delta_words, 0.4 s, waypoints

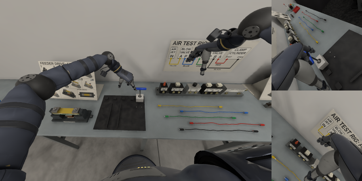R 301 261 399, 0 100 0, -18 0 98, 96, tips 15 -12 123, 21 106 124, 4 106 125, -13 107 122, -28 104 102. L -56 449 421, 0 100 0, -97 0 24, 72, tips 15 12 123, 15 -106 124, 6 -44 74, -10 -40 66, -22 -39 60. Base. Camera 618, 0 75 66, 100 0 0

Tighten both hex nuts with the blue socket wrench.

R right 0t500500500 L right 85 up 8 away 31 ccw 15 close 1t500500500i500500500m500500500r500500500l500500499 B500500500
